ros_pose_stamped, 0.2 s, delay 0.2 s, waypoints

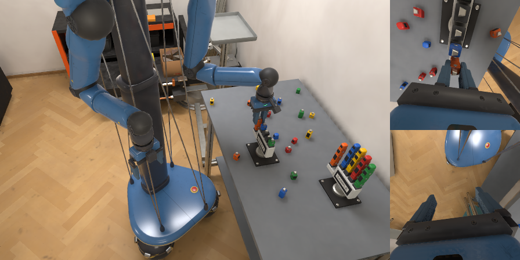R 209 -206 952, 0 0 -100, 0 100 0, 94. L 319 307 932, 1 0 -100, -51 -86 -1, 23. Base. Camera 762 -500 1770, -50 48 -72, 68 73 1
right_pose: {position: {x: 0.2089, y: -0.2059, z: 0.9521}, orientation: {x: 0.000, y: 1.000, z: 0.000, w: 0.000}}
right_gripper: {position: 0.0940}
left_pose: {position: {x: 0.3186, y: 0.3068, z: 0.9321}, orientation: {x: -0.964, y: 0.266, z: -0.002, w: 0.003}}
left_gripper: {position: 0.0229}
base: {forward: 0.0000, left: 0.0000, turn_left: 0.000}

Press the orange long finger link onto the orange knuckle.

right_pose: {position: {x: 0.2103, y: -0.2057, z: 0.9529}, orientation: {x: 0.000, y: 1.000, z: 0.000, w: 0.000}}
left_pose: {position: {x: 0.3186, y: 0.3068, z: 0.9241}, orientation: {x: -0.964, y: 0.267, z: -0.002, w: 0.000}}
left_gripper: {position: 0.0003}
base: {forward: 0.0001, left: 0.0000, turn_left: 0.000}
